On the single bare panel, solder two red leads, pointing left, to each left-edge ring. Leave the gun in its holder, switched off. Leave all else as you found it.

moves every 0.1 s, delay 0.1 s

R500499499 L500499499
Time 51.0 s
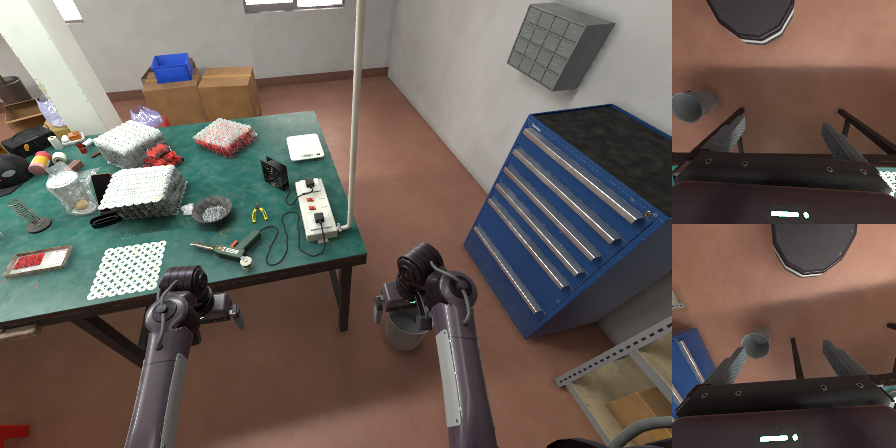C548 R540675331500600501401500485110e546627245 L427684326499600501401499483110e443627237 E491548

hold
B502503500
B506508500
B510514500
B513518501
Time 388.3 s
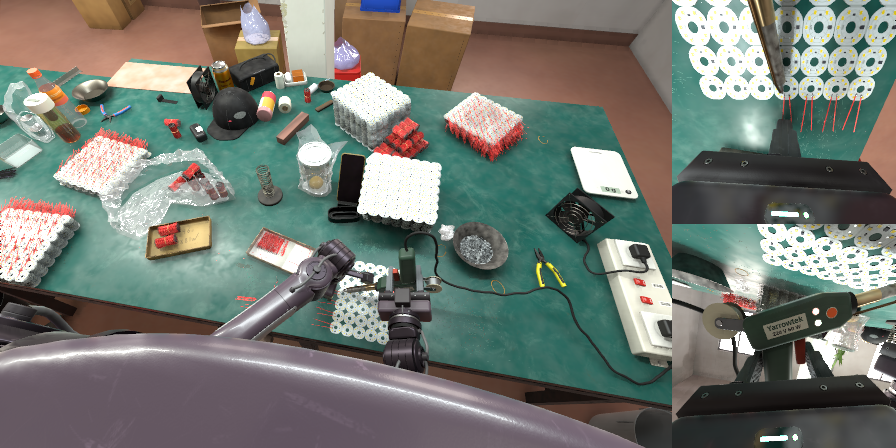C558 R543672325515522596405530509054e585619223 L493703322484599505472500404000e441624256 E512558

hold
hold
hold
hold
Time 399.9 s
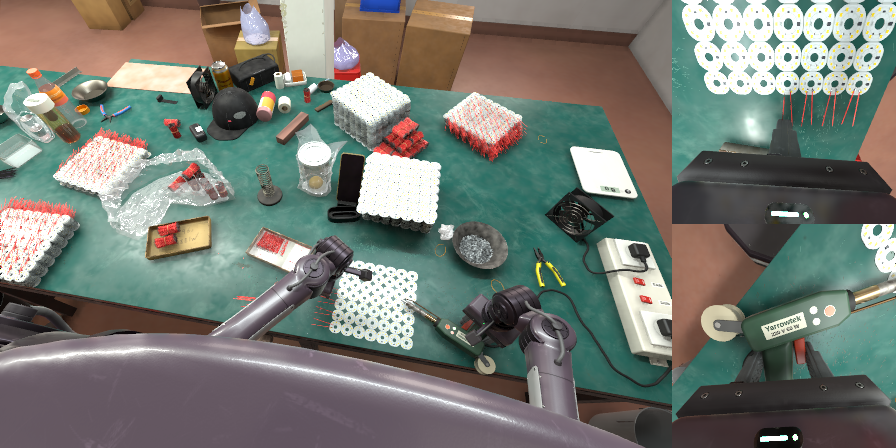C558 R590704294501600500436500577054e567623214 L492701323484599505472500404000e440624256 E512558

hold
hold
hold
hold
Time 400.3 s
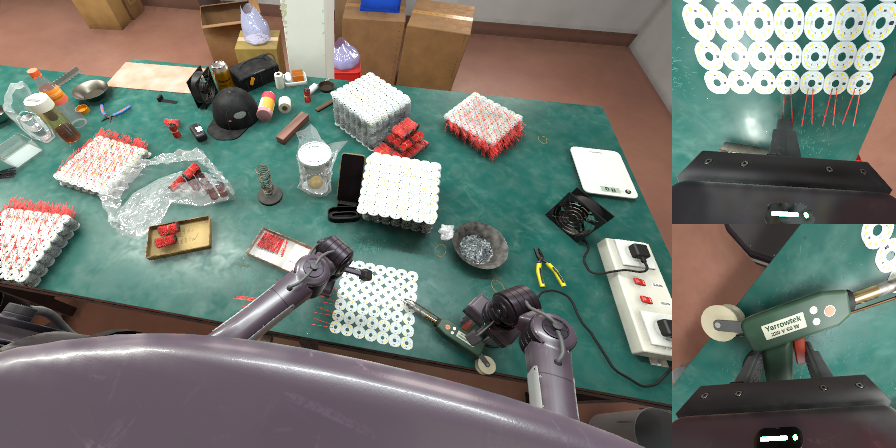C558 R590704294501600500436500577054e567623214 L492701323484599505472500404000e440624256 E512558

R497501501501500500514
R497501501501500500513
hold
hold
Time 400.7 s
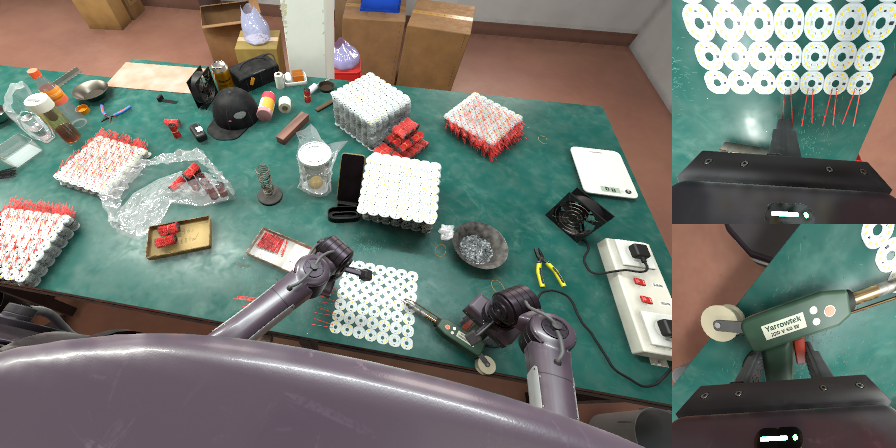C558 R589704295501600500436500577061e567623214 L492701323484599505472500404000e440624256 E512558

hold
hold
hold
hold
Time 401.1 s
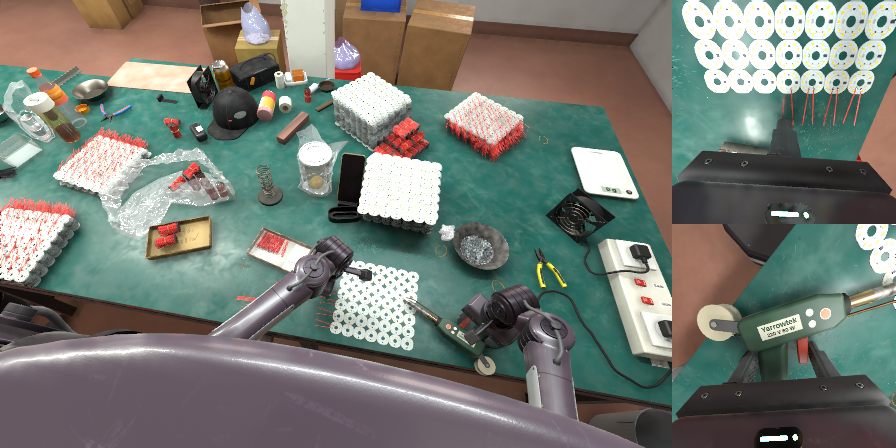C558 R589704295501600501436500577066e567623213 L492701323484599504472500404000e441624255 E512558

hold
hold
R501502497500500500460
R501502497500500500460
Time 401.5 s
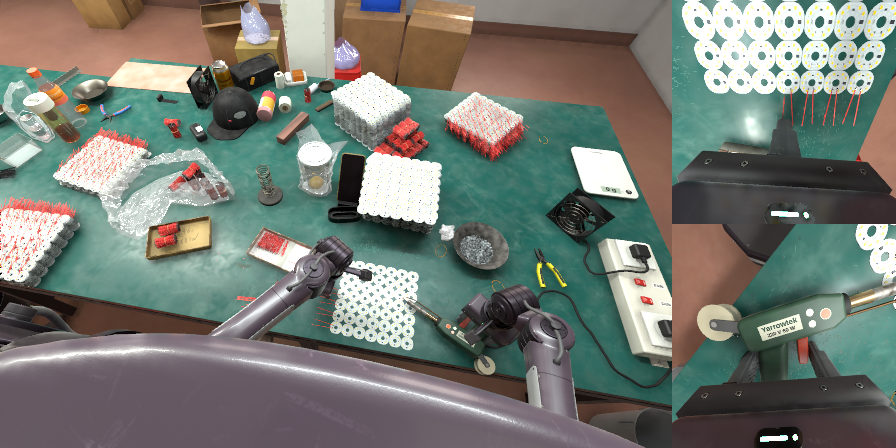C558 R589704295501600501436500577066e567623213 L492701323484599504472500404000e441624255 E512558

R501502497500500500460
hold
hold
R498501500501499501490
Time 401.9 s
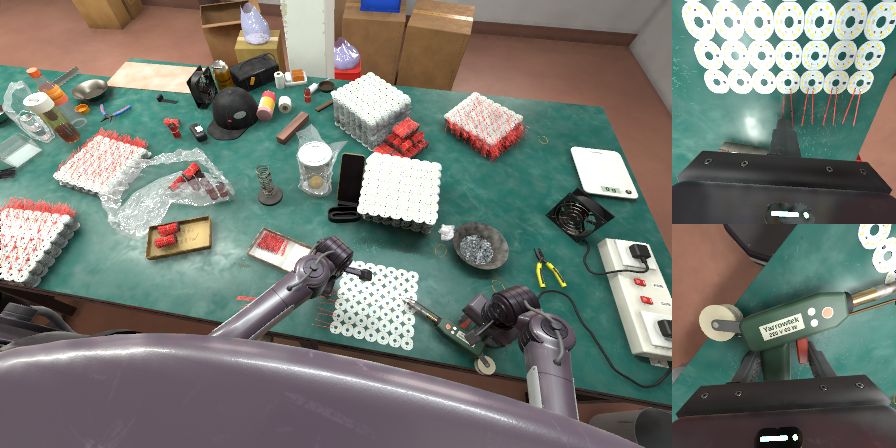C558 R590704294501600500437501577055e567623213 L492701323484599505472500404000e441624255 E512558

R498501500501499501490
R498501500501500500490
R498501501501500500490
hold
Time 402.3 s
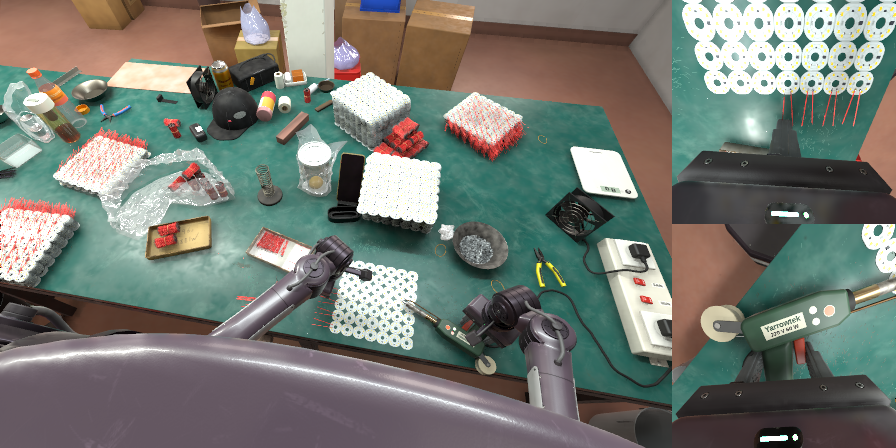C558 R590704294501600500436501577054e567623213 L492701323484599505472500404000e441624256 E512558

hold
hold
hold
hold
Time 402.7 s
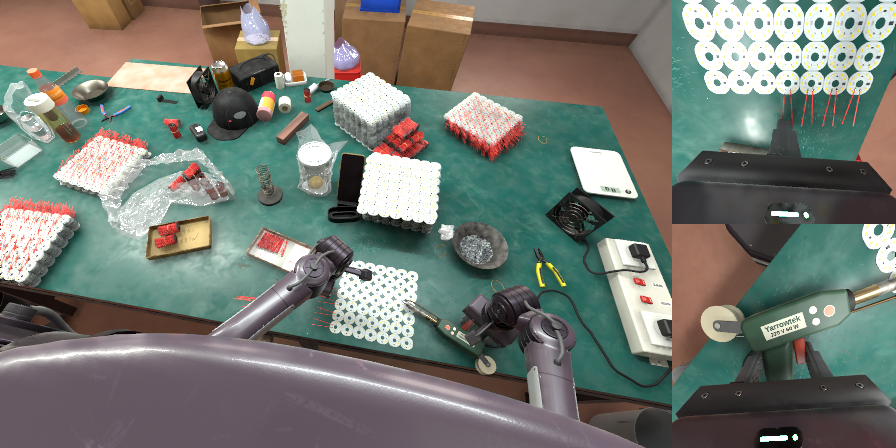C558 R590704294501600500436501577054e567623214 L492701323484599505472500404000e440624256 E512558

R497498501
R497495501
R499490500
R499485500501499499500
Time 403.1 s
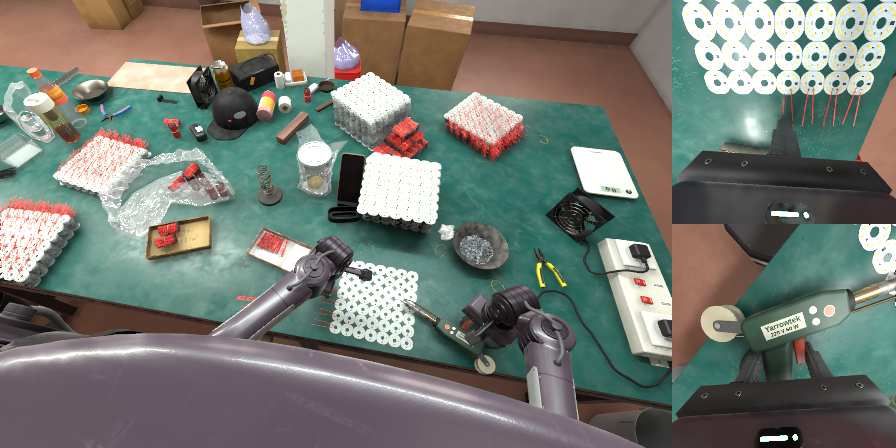C558 R589703294501600501436500577054e566623213 L492701323484599504472500404000e440624255 E512558

R498485506505496496500
R495486513509493493500
R494487515511492491500
R492487516512491491500
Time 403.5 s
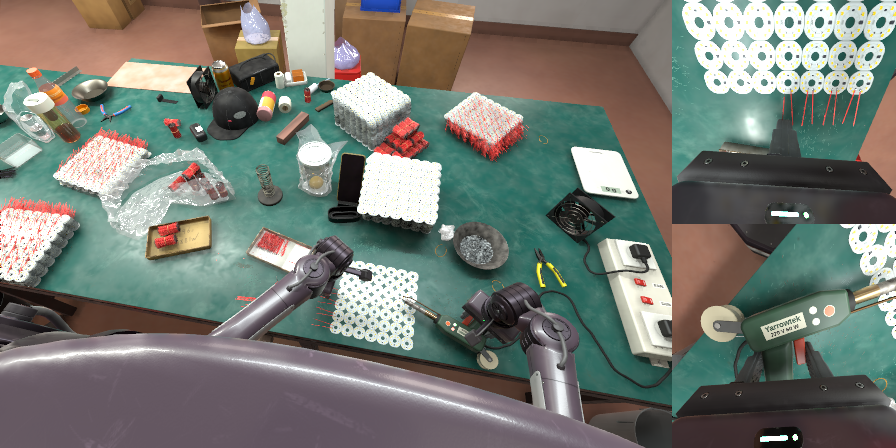C558 R589697297507599508431498573054e570622209 L492700323484599505472500404000e440624255 E512558

R490486517512490491500
R489485517512490491500
R489485515512491491500
R488485514512491491500
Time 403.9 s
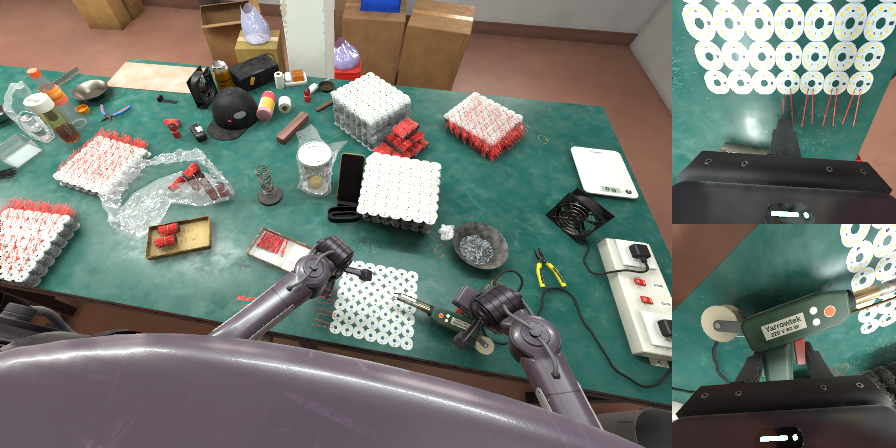C558 R585692305518594528421497562054e587615204 L492701323484599505472500404000e440624255 E512558

R487484514512491490500
R487484513512491490500
R486485512512491491500
R485486511511491491500
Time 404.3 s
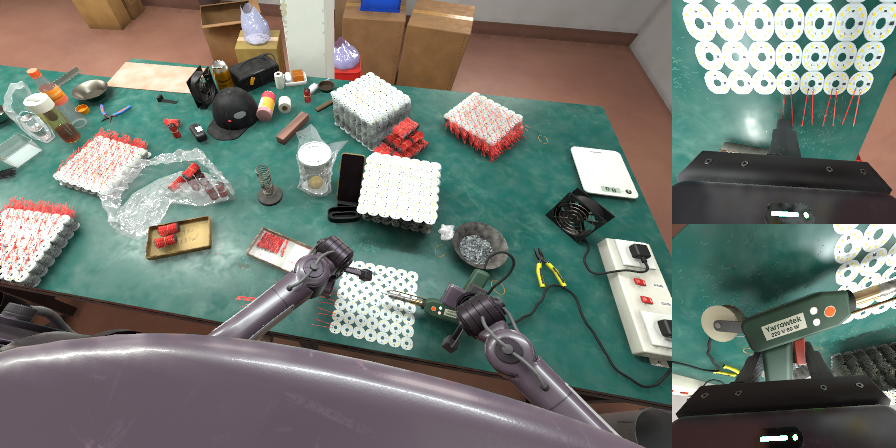C558 R579685312526584548413499549054e602607209 L492701323484599505472500404000e440624255 E512558

R484486511511491491500
R483486512512491490500
R482486511512491490500
R481485510512491491500e493507514
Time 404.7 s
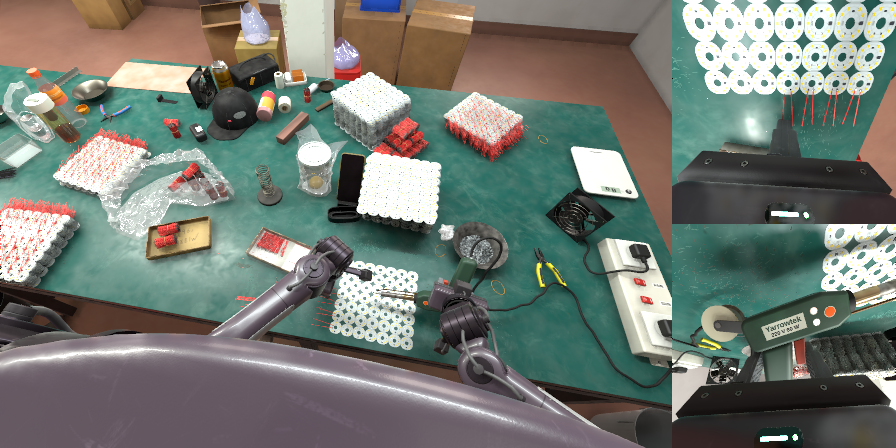C558 R572679317528570565407504536054e604607216 L492701323484599505472500404000e440624255 E512558

R480486509512491491500e491508512
R479487508512491490500e488510509
R478488505512491491500e487510507
R478488504512491491500e487508506
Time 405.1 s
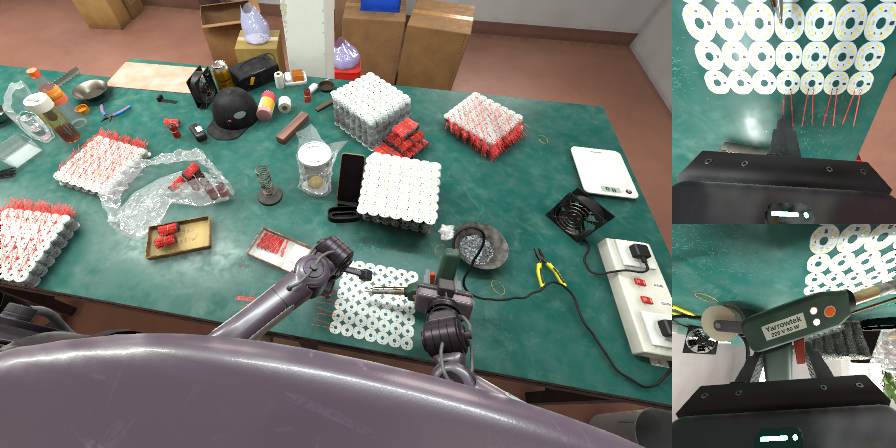C558 R564674322527553581404512524054e601610221 L492700323484599505472500404000e440624255 E512558

R477488503512491490500e487508506
R476488503512491490500
R476488502512491491500
R478488501511492492500
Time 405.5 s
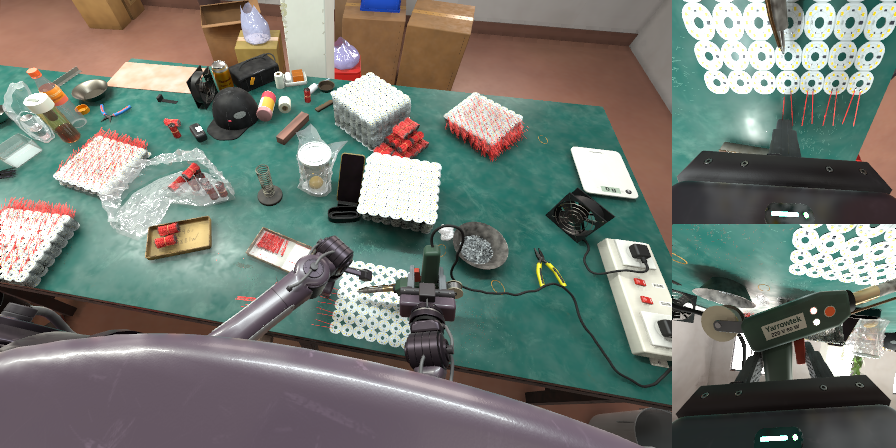C558 R554669324521533592404523514054e595614223 L492701323484599505472500404000e440624255 E512558

R486493500506495495500
R495497499502498498500
hold
hold
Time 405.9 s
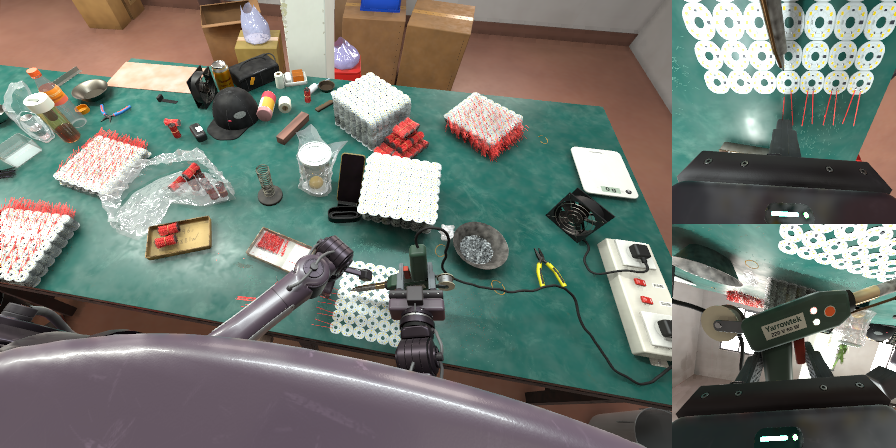C558 R548665324516522596405530509054e593615224 L492701323484599505472500404000e440624255 E512558

hold
hold
hold
hold
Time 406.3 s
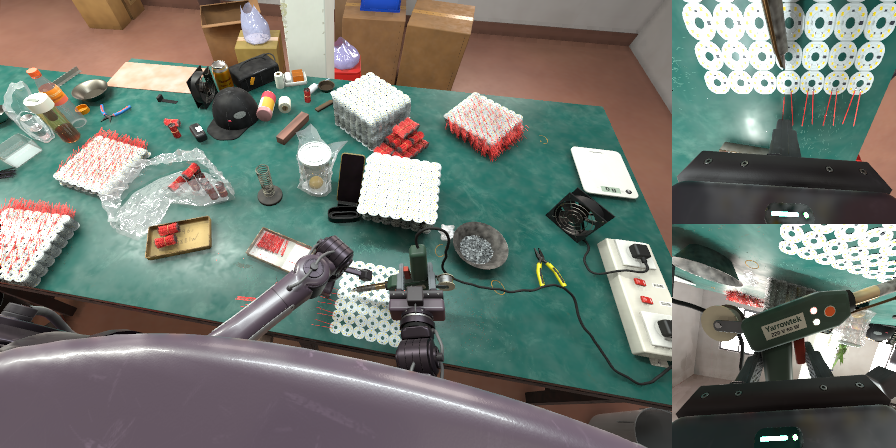C558 R548666324516522596405530509054e593615224 L492701323484599505472500404000e440624255 E512558

hold
hold
R495503501
R491507501500501501500
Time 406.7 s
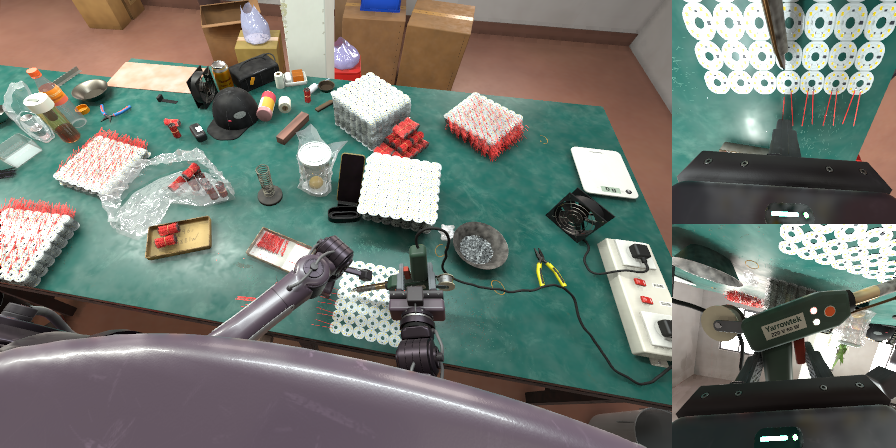C558 R548666324516522596405530509054e593615224 L492701323484599505472500404000e440624255 E512558

R490507501
R490506500501500501500
R494503499
R498500498500500500500
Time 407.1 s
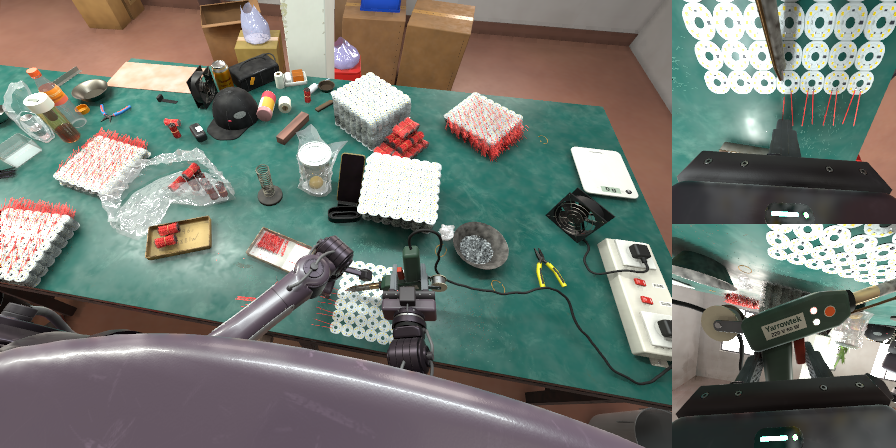C558 R544669325516521596404528510054e588618225 L492701323484599505472500404000e440624255 E512558

hold
hold
L500500503
L501500506500501500500
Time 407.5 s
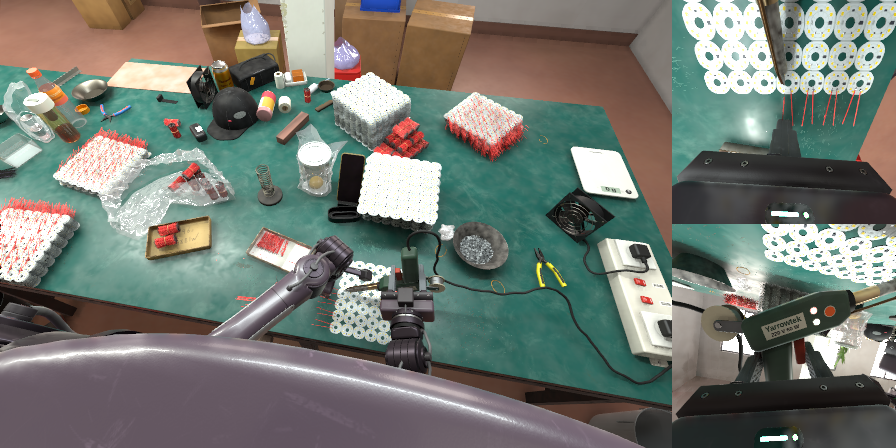C558 R544669325516522596404528510054e587618225 L492701323484599505472500404000e440624255 E512558

L502501502
L501503497
L500501496
hold
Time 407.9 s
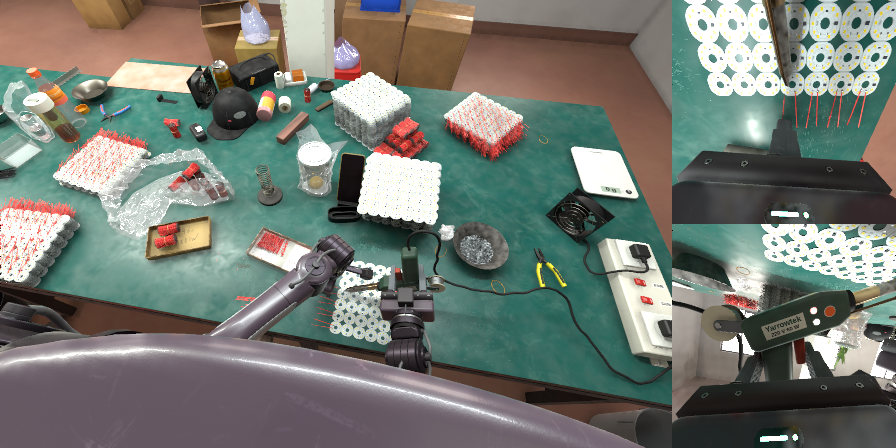C558 R544669325516522596404528510054e587618225 L493702324484599505471500404000e441624256 E512558

hold
hold
L500500499
R497499500 L500501498
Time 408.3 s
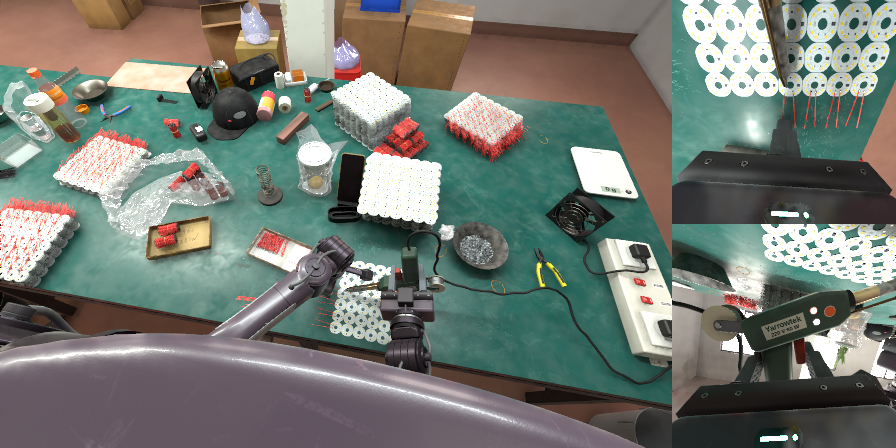C558 R544669325516522596404528510054e587618225 L493702323484599505471500404000e441624256 E512558

R495500500 L501501496500499500500
R495500500 L501502496
R497501499 L500503497
R499504499
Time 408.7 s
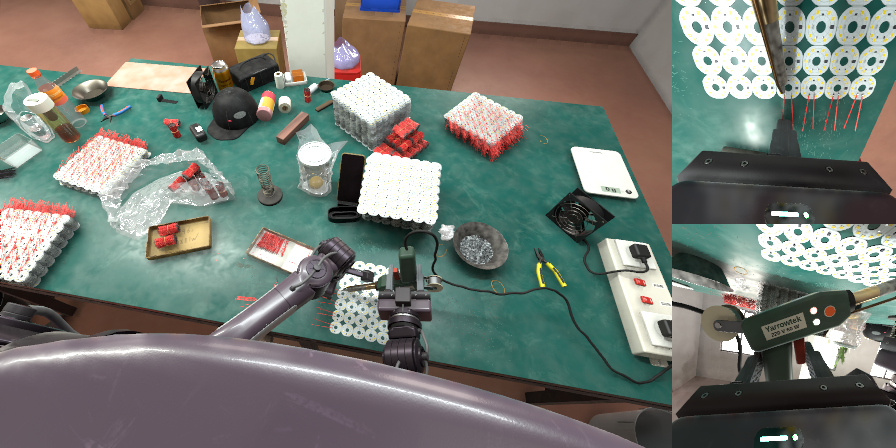C558 R542670325516522596404528510054e586619225 L493703322484599504472500404000e442624256 E512558

R499506499 L500500499
R499504499
hold
hold
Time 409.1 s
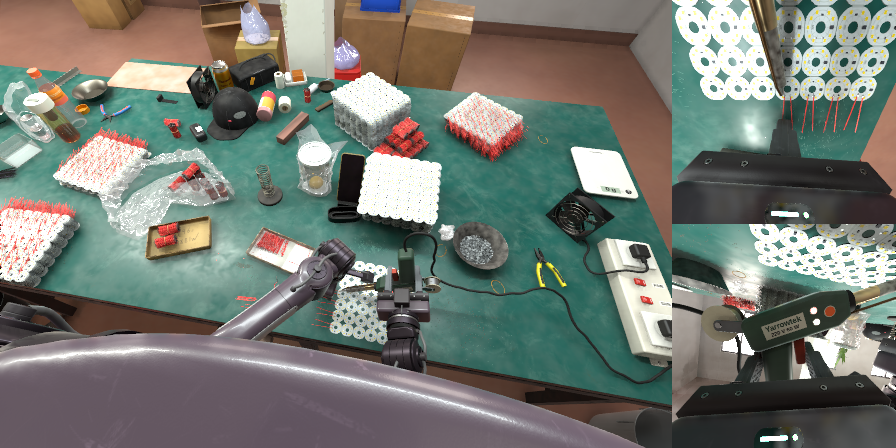C558 R542672325516521596404526510054e585619225 L493703322484599504472500404000e442624256 E512558

hold
hold
hold
hold
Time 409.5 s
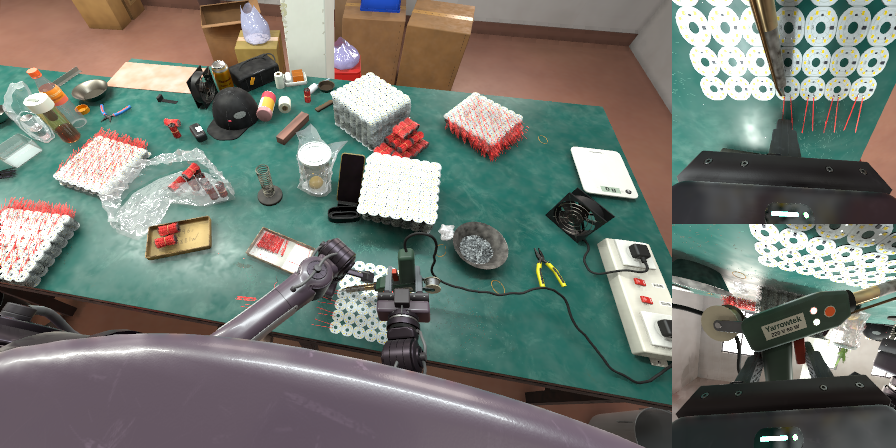C558 R542672325516522596404526510054e585619225 L493703322484599504472500404000e442624256 E512558

hold
hold
R500494499 L499498499
R501490499 L499497500
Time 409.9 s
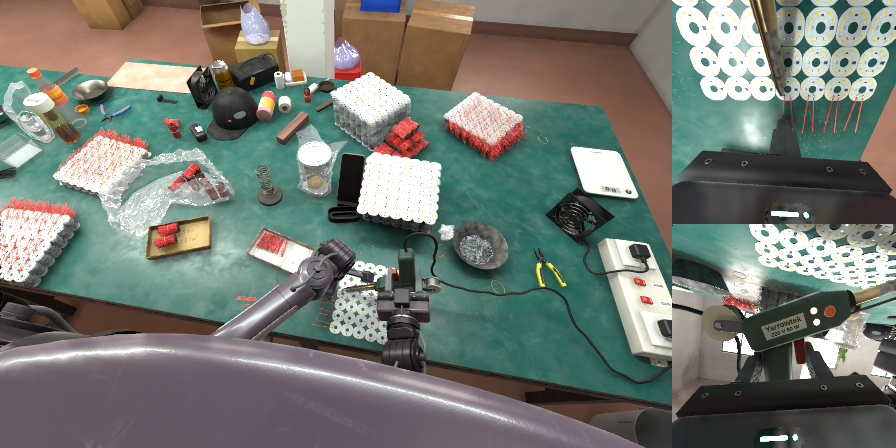C558 R542672325516521596404526510054e585619225 L493703322484599504472500404000e442624256 E512558

R502490499 L498497502
R502494499e505497503 L498497503
R500497500e501499504 L500499501
R497499500e497501503 L501501498
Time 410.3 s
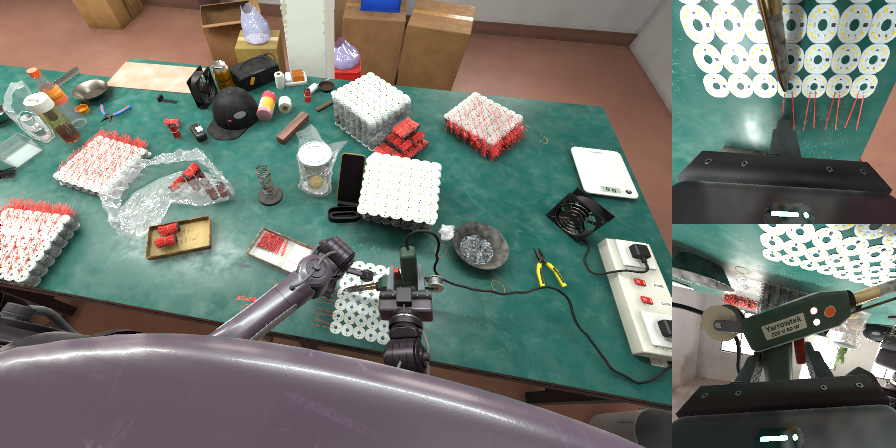C558 R543669325516522596404528510054e587618225 L493702323484599504472500404000e442624256 E512558

R497501500 L500502497
R498502500 L499502498
R499504500 L499502498
R499506499 L499500499
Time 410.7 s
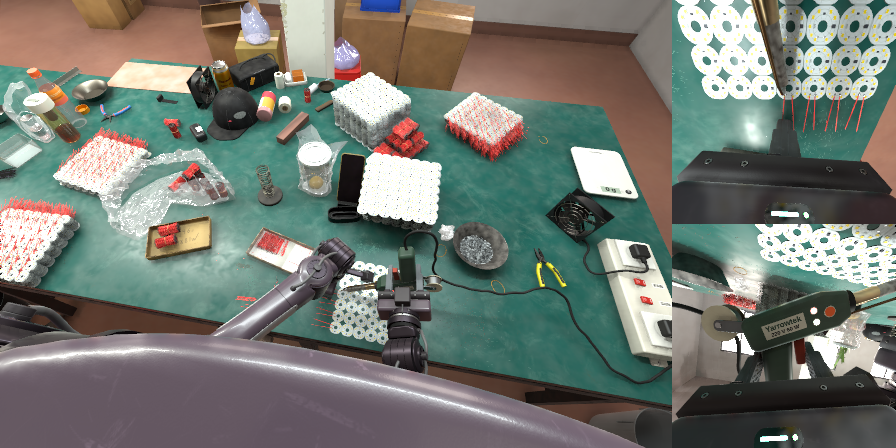C558 R542670325516522596404528510054e586619226 L493703323484599504472500404000e442624256 E512558

hold
hold
hold
hold
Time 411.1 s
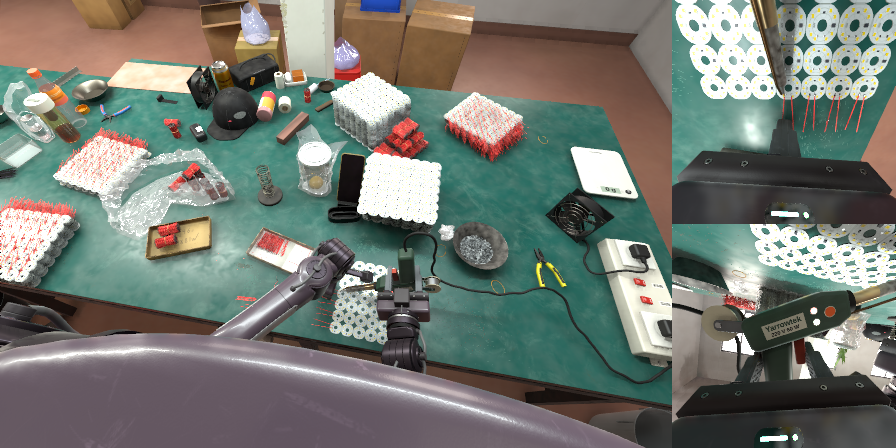C558 R542672325516521596404527510054e585619226 L493703323484599504472500404000e442624256 E512558

hold
hold
hold
hold
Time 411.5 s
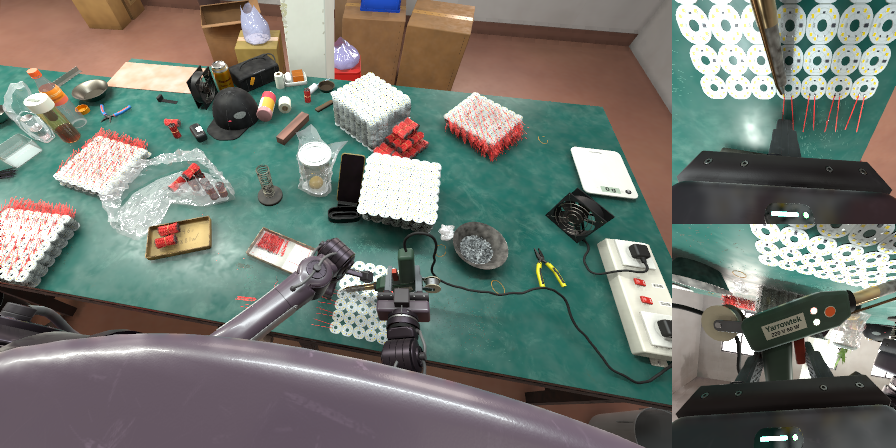C558 R542672325516521596404527510054e585619226 L493703323484599504472500404000e442624256 E512558

hold
R500494499 L500499499
R501490499 L500497499
R501491498 L499496501
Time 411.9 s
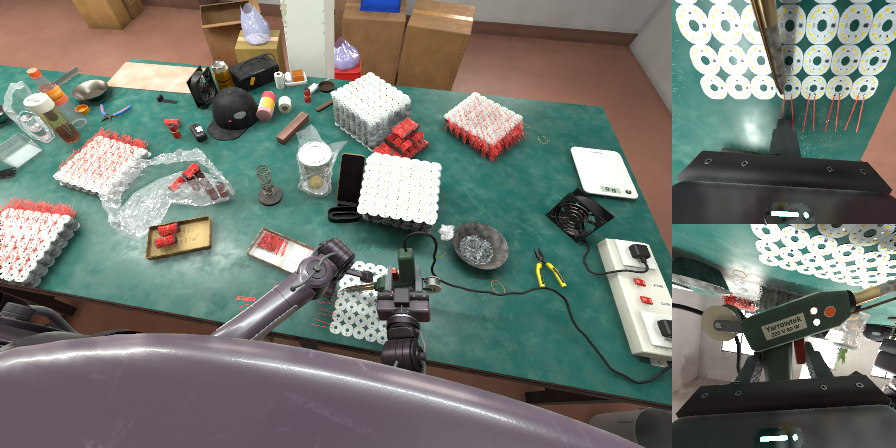C558 R542671325516522596404528510054e585619226 L493703323484599504472499404000e442624256 E512558

R502495498 L498497501
R500498498 L499499499
R498500500 L500501497
R497501500 L500502497
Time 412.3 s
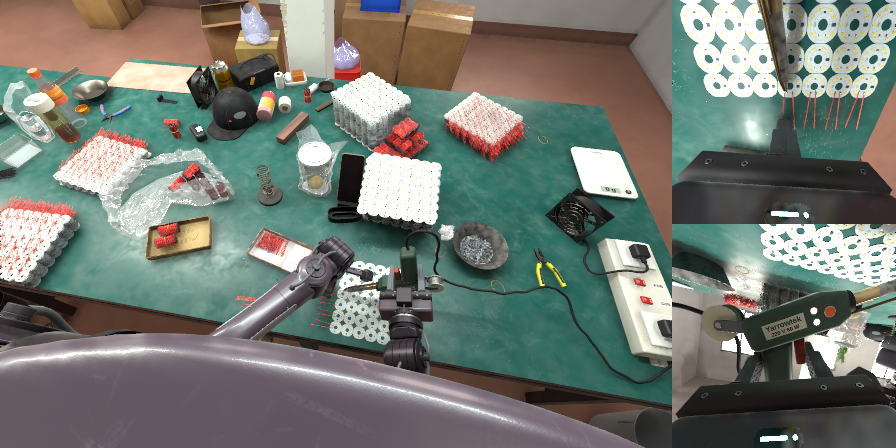C558 R543669325516522596404528510054e587618225 L493702323484599504472500404000e441624256 E512558

R497502499 L499502497
R498505498
R499506498 L500500499
R499503499 L500500499
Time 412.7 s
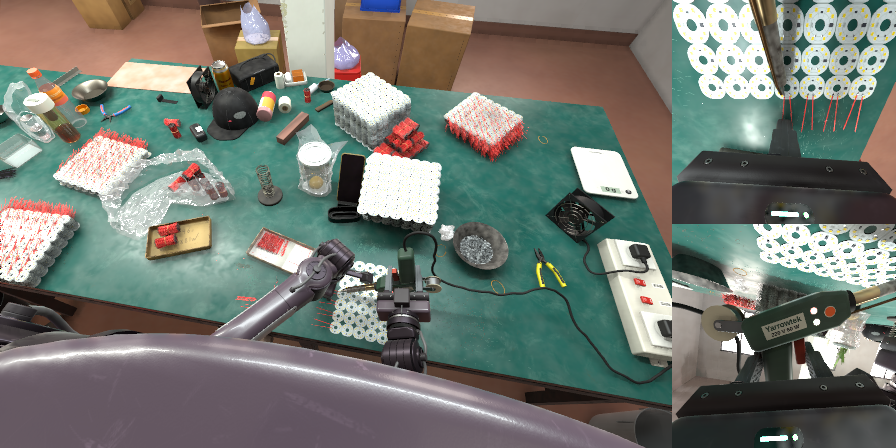C558 R542671325516522596404528510054e585619226 L493703322484599504472500404000e441624256 E512558

hold
hold
R498500499
hold
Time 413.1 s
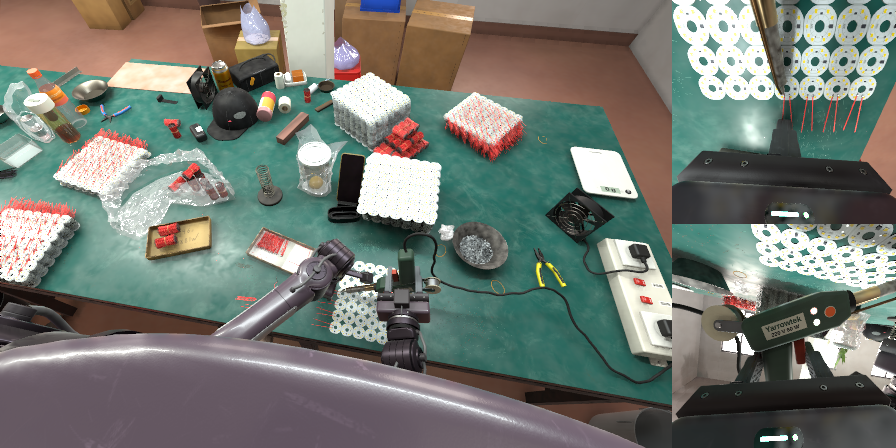C558 R542672325516522596404527510054e585619226 L493703322484599504472500404000e441624256 E512558

hold
hold
hold
hold
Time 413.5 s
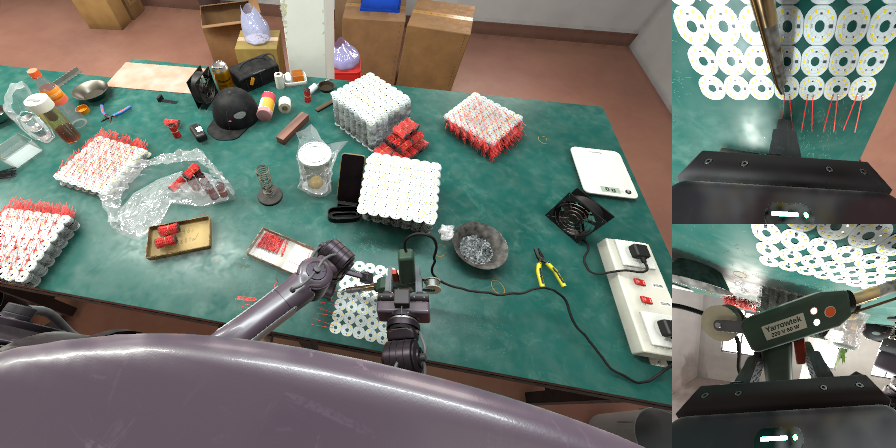C558 R542672325516521596404527510054e585619226 L493703322484599504472500404000e441624256 E512558

hold
hold
hold
R499497499
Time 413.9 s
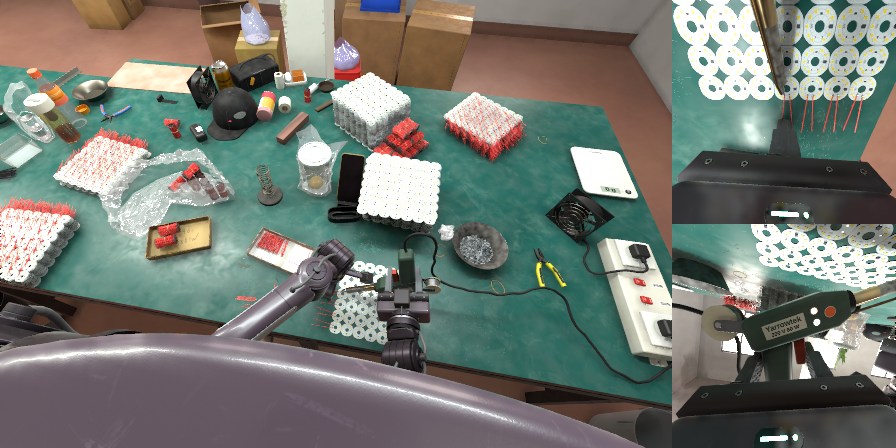C558 R542672325516522596404527510054e585619226 L493703322484599504472500404000e441624256 E512558

R501494498
R504492497
R507492496
R505494497
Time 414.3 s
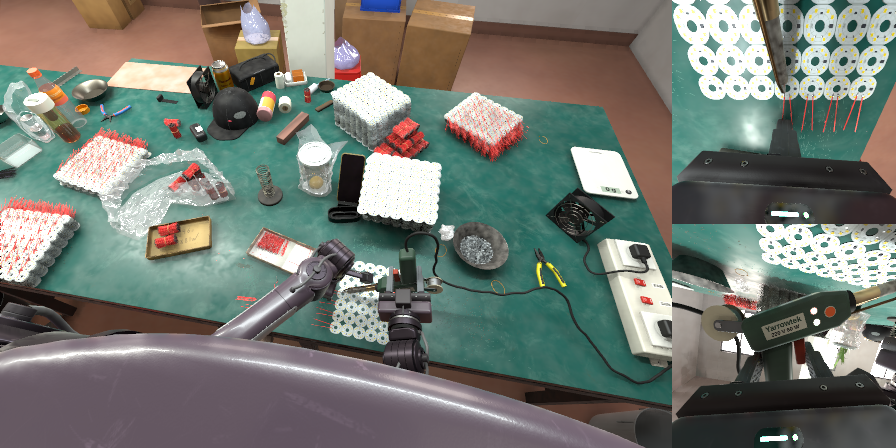C558 R543670324516522596404528510054e587618225 L493703322484599504472500404000e442624256 E512558

hold
hold
hold
L499498500
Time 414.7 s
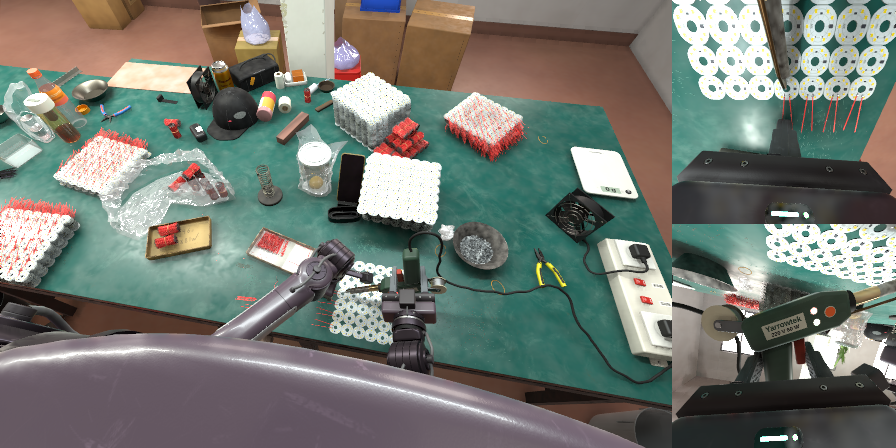C558 R544669324516522596404528510054e588618224 L493703322484599504472500404000e441624256 E512558

L499496500
L497496500
L496497499
L497498499
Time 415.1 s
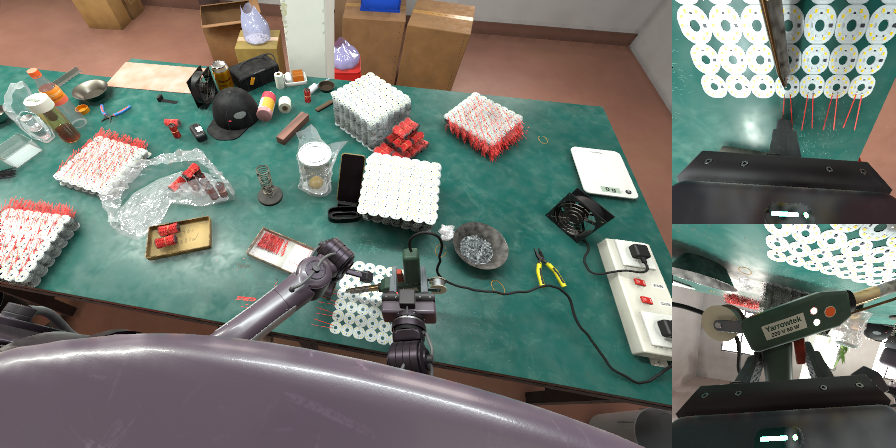C558 R544669324516522596404528510054e588618224 L492702322484599504472500404000e441624255 E512558

hold
hold
hold
hold
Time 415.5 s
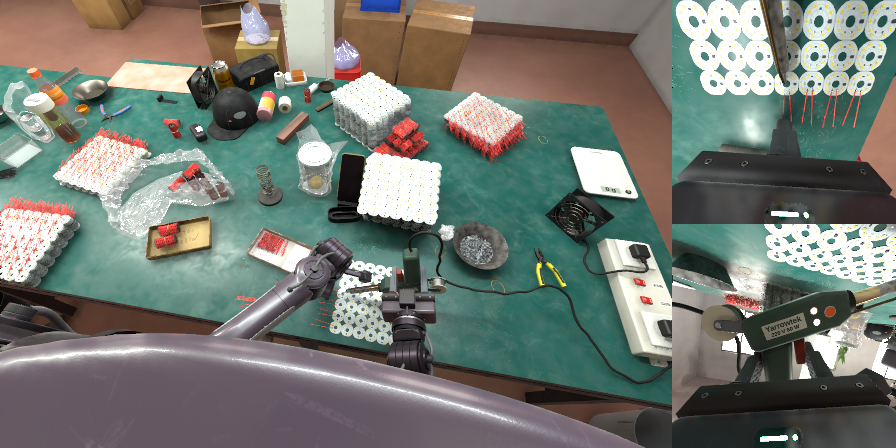C558 R544669324516522596404528510054e588618224 L492702322484599504472500404000e441624255 E512558

hold
hold
hold
hold
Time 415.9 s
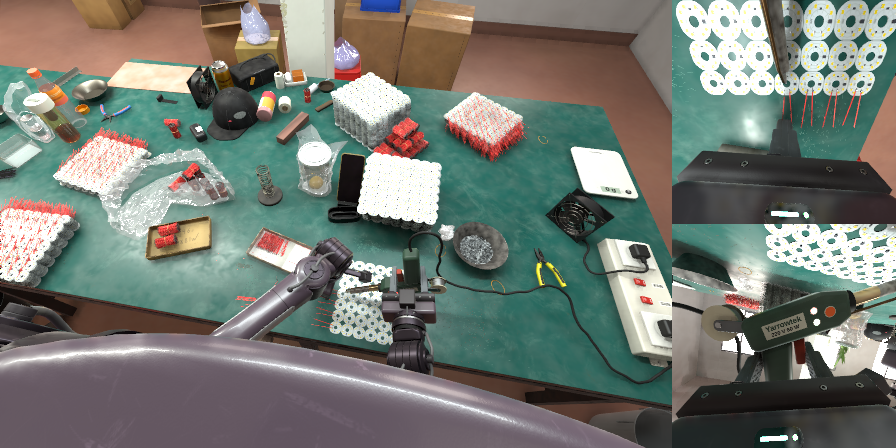C558 R544669324516522596404528510054e588618224 L492702322484599504472500404000e441624255 E512558

hold
hold
hold
hold
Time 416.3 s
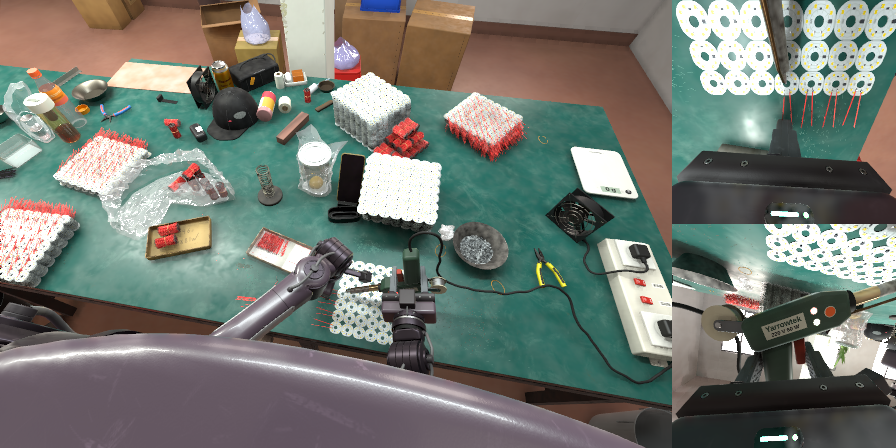C558 R544669324516522596404528510054e588618224 L492702322484599504472500404000e441624255 E512558

hold
hold
hold
hold
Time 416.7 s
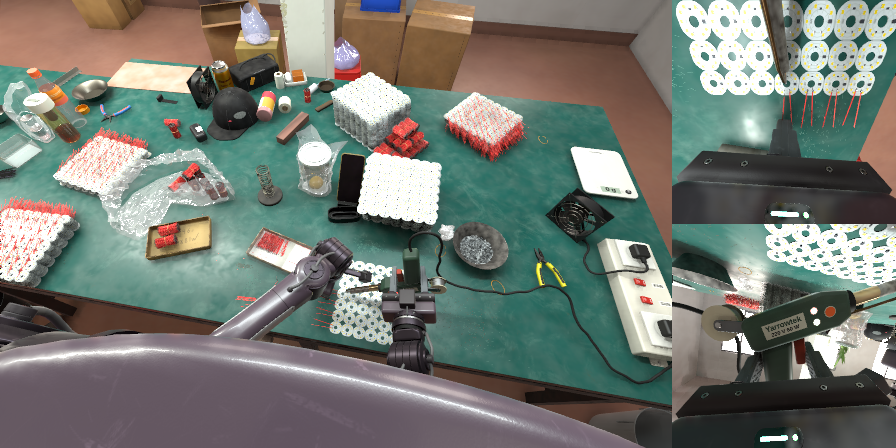C558 R544669324516522596404528510054e588618224 L492702322484599504472500404000e441624255 E512558

hold
hold
hold
hold
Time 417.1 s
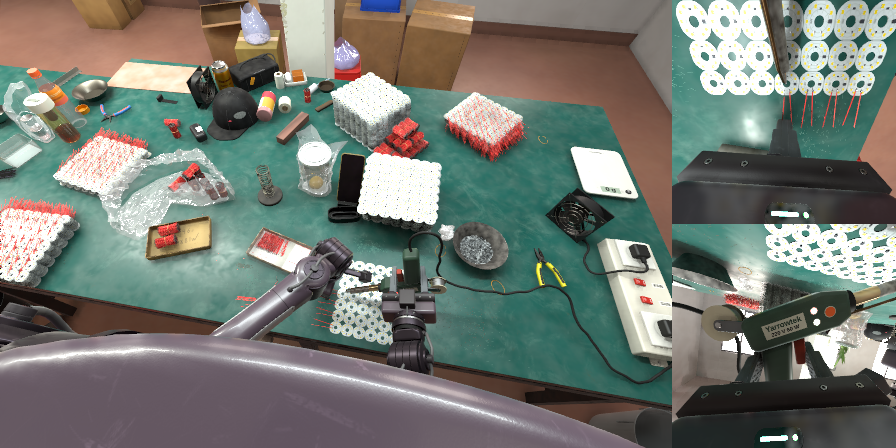C558 R544669324516522596404528510054e588618224 L492702322484599504472500404000e441624255 E512558

hold
hold
hold
L492497505
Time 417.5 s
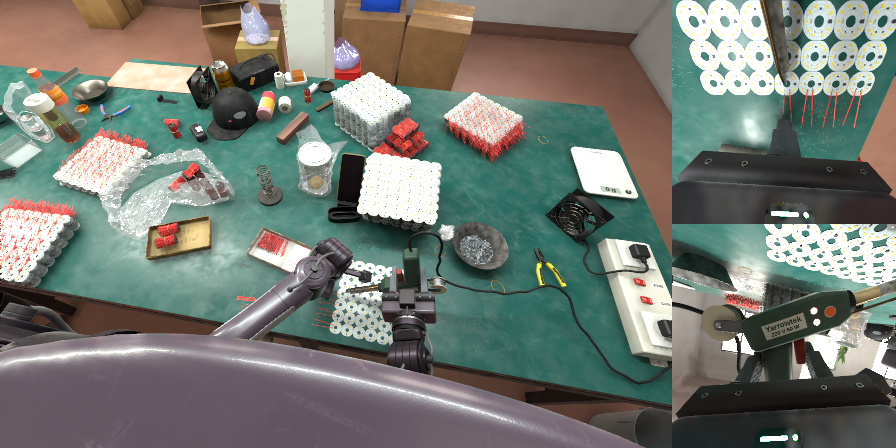C558 R544669324516522596404528510054e588618224 L492702322484599504472500404000e441624255 E512558

L486495510500500499500
L485499510499498496500
L487503509498496492500
L487503508498495490500
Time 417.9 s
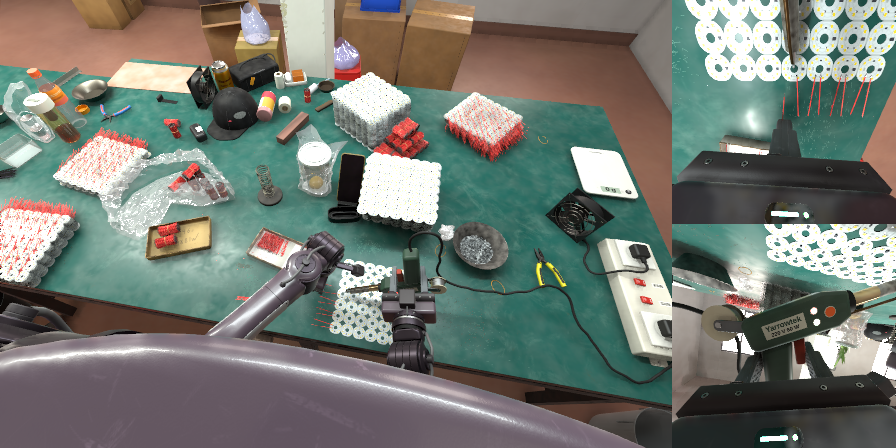C558 R544669324516522596404528510054e588618224 L487701326486599503473500404000e441624254 E512558

L488503507498495491500
L493504503499496495500
L497505500
L499503499
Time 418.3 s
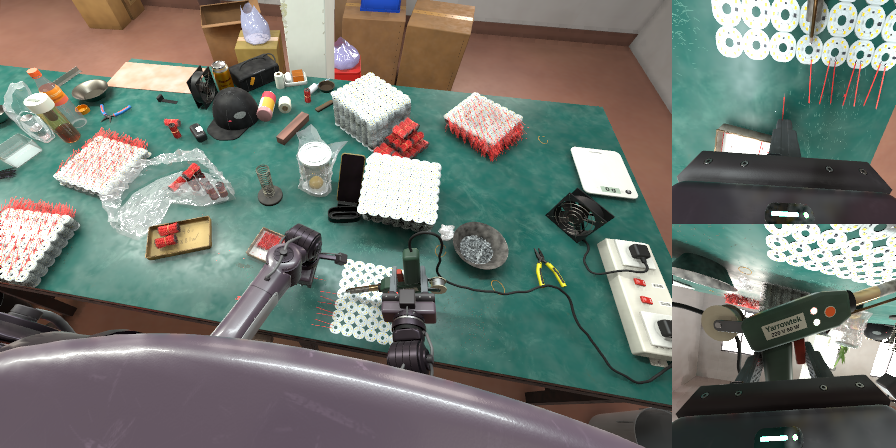C558 R544669324516522596404528510054e588618224 L483703329499600500480499402000e446625249 E512558

L500501500500500500514
L500500499500500500510
L500500499
hold
